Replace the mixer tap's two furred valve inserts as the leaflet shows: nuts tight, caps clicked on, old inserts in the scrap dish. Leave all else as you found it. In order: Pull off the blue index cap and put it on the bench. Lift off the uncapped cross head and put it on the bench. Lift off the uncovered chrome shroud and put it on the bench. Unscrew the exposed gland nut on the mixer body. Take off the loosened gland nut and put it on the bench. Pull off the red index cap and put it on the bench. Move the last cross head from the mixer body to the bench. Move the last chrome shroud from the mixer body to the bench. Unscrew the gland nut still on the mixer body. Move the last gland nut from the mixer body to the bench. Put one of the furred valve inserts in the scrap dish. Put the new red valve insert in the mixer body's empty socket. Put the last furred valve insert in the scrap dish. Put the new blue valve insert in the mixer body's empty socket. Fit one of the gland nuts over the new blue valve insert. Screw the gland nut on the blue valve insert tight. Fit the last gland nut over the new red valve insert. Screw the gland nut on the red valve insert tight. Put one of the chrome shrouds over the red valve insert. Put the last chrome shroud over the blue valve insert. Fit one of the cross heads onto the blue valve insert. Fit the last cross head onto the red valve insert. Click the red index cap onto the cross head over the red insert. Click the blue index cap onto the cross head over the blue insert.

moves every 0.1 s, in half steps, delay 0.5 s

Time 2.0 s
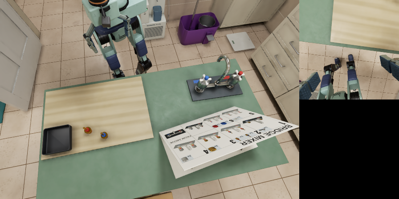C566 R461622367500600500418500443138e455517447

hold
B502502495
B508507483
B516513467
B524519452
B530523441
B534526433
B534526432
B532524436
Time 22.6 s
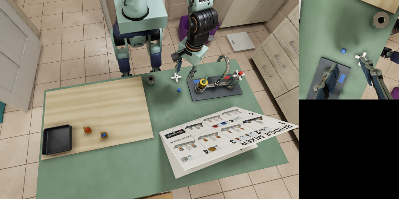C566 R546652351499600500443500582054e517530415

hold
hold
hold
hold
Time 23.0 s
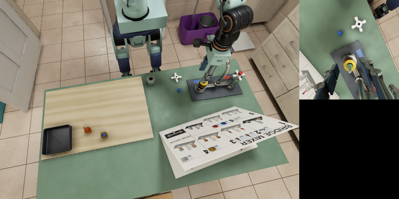C566 R566649349500600500514500599054e530537416

hold
R501522497500520500500
R501546497500540500500
R499564498500554500500
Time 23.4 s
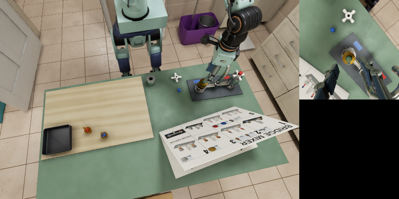C566 R568649348500600500525500597054e531537416

R499566498500560500500
R498554501500544500500
R500536500500524500476
R500516500499510498500
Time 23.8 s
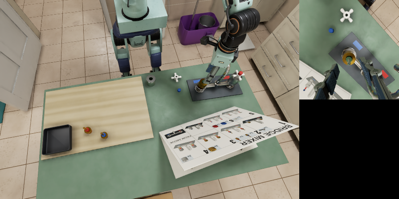C566 R568654348500600500539500592054e534539416

hold
hold
hold
hold
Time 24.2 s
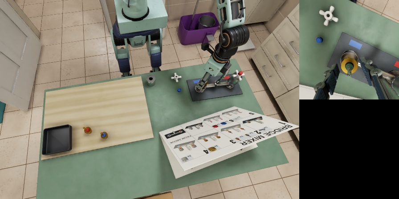C566 R568665348500600500567500574051e540545414

hold
hold
R500498500500464500500
R500498500500428500500
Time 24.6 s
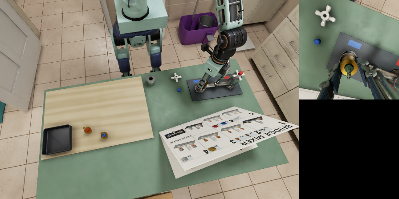C566 R568666348500600500568500574039e540545414

R499498498500406500500
R499498498500390500500
R499498498498386501500
R499498498498384501500
R499498498500386500500
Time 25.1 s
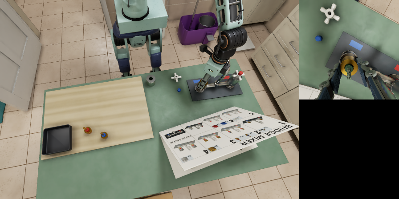C566 R568666348500600500547500588038e538544412

R499498498500386500500
R499498498500386500500
R499498498500388500500
R499498498500386500500
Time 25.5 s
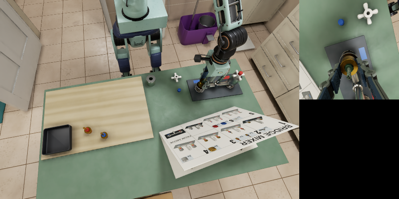C566 R568666348500600500466500594038e532542407

R499498498500384500500
R498498497500388500500
R499498498500388500500
R501498497500386500500
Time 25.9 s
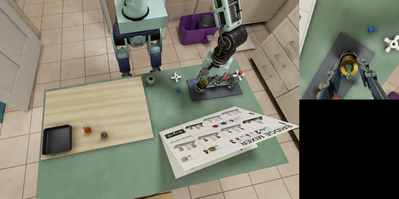C566 R568666348500600500407500536038e526541402

R501498497500386500500
R501498497500388500500
R501498497500386500500
R499498498499386498500
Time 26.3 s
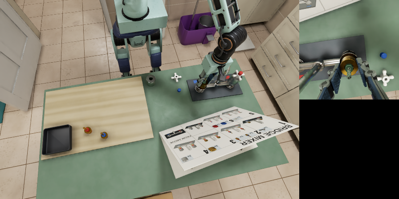C566 R568666348500600500412500452038e520541397

R499498498499388498500
R499498498498388501500
R499498498498386501500
R499498498500386500500
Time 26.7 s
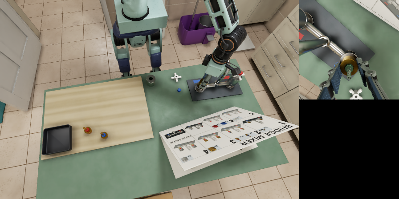C566 R568666348500600500480500402038e515541391

R499498498500386500500
R499500498500388500500
R499500498500388500500
R499500498500398500500
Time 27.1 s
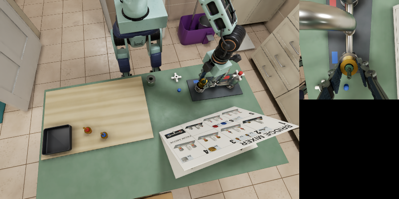C566 R568666348500600500561500421038e509543386

R499500498500416500500
R499500498500454500500
R499500498500484500500
hold
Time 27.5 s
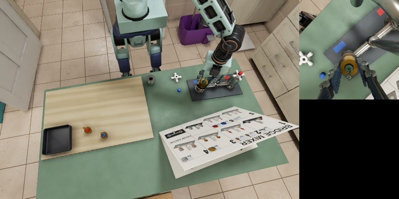C566 R569666348500600500600500494038e503546381

hold
R499500498500502500515
R499500498500502500510
R497500499
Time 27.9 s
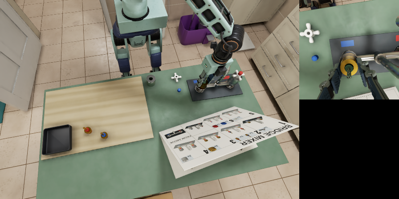C566 R569666348500600500594500534038e500548378

hold
R499500503500506500500
R501500502500536500500
R501500502500570500500
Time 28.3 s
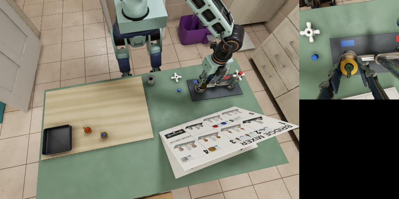C566 R568665348500600500594500534048e500548378

R501500502500596500500
R500500500500610500500
R500500500500616500500
R500500500500618500500
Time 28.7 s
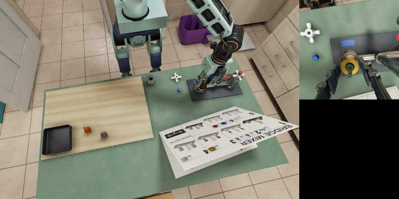C566 R568666348500600500597500523048e501547379

R500500500500616500500
R500498500500616500500
R500500500500618500500
R503500501500616500500
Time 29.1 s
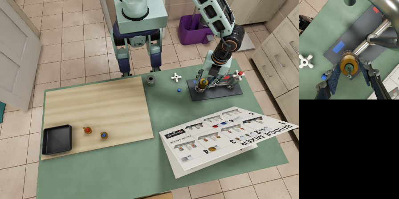C566 R568666348500600500584500446048e507544384

R502500499500618500500
R500500500500616500500
R498500501500618500500
R501500502500616500500
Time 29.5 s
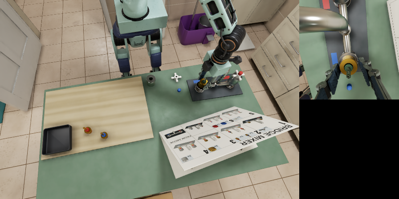C566 R568666348500600500511500401048e512542390

R500498500500618500500
R500498500500616500500
R500500500500618500500
R500502500500618500500
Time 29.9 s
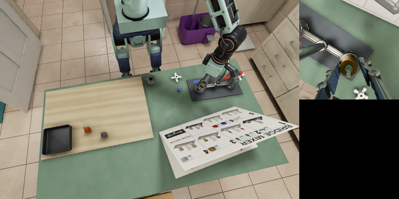C566 R568666348500600500430500428048e518541395

R500500500500616500500
R500500500500614500500
R501500502500602500500
R500500500500584500479
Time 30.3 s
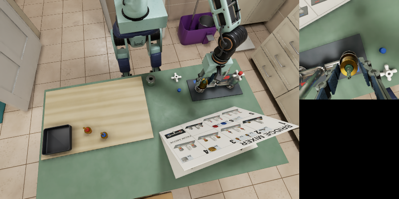C566 R568665348500600500401500510048e524541400

R500500500500550500500
hold
hold
hold
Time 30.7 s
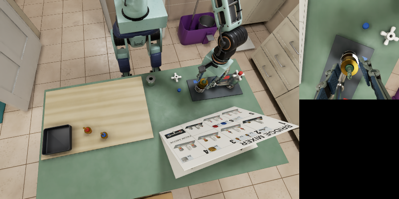C566 R568665348500600500441500581048e530541405

hold
R502500499498494501500
R502500499498464501500
R499500498499430498500
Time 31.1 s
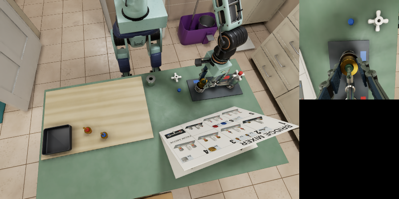C566 R568665348500600501461499592039e531542407

R499500498501404497500
R499500498500390500500
R499500498500384500500
R499500498500384500500
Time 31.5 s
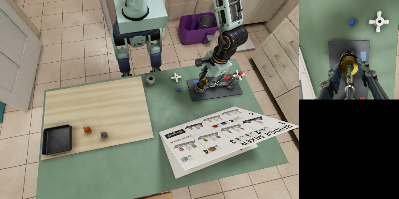C566 R568665348499600500451500587038e531542406

R499500498500384500500
R499500498500382500500
R499500498500382500500
R499500498500384500500
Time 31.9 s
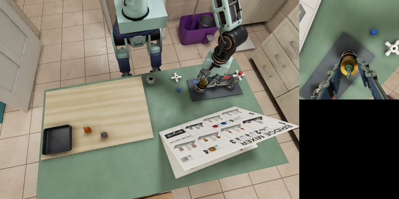C566 R568665348500600500403500525038e525541401

R499500498500382500500
R499500498498380501500
R499500498498382501500
R499502498500384500500
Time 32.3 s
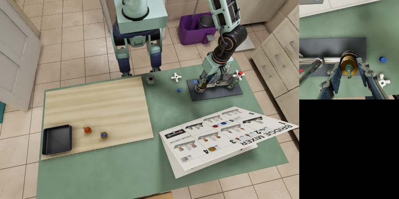C566 R568665348500600500419500441038e519540396

R498502497500382500500
R498502497500382500500
R498502497500380500500
R498502497500382500500
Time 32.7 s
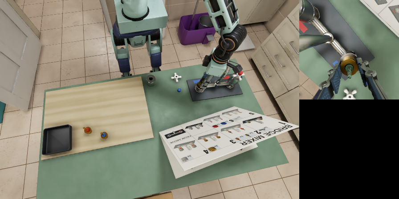C566 R569665348500600500494500400038e513541391

R498502497498384501500
R498502497498386501500
R498502497500396500500
R498502497500414500500
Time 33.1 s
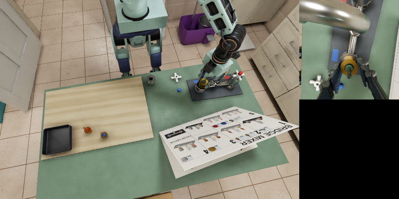C566 R569665348500600500575500434038e507544385

R498502497500450500500
hold
hold
hold
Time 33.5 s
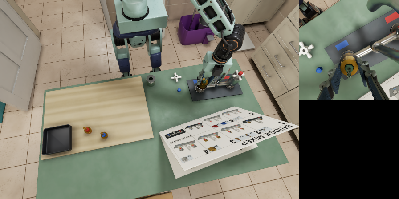C566 R569665348500600500599500512038e502547379

R500500500500500500500
hold
hold
hold
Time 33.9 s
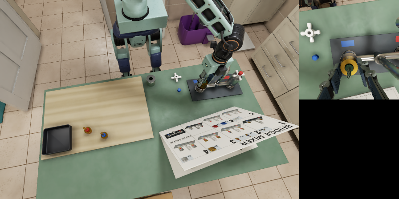C566 R569665348500600500594500534038e500548378

R500500500500500500500
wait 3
R500500500500500500515
R500500500500500500510
hold
hold
R500500500500510500500
R500502500500540500500
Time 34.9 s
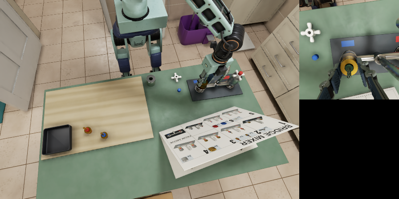C566 R569665348500600500594500534039e500548378

R499502498500574500500
R499500498500598500500
R498500501500610500500
R501500502500616500500
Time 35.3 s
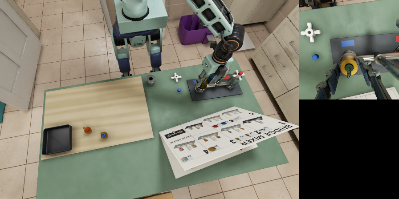C566 R569665348500600500595500531048e500548378

R500498500500618500500
R500498500500618500500
R500500500500618500500
R500500500500618500500
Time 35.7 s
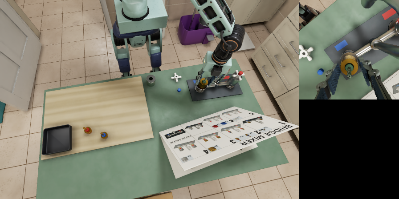C566 R568665348500600500593500464048e505545383

R502500499500618500500
R500500500500618500500
R500500500500616500500
R500500500500618500500
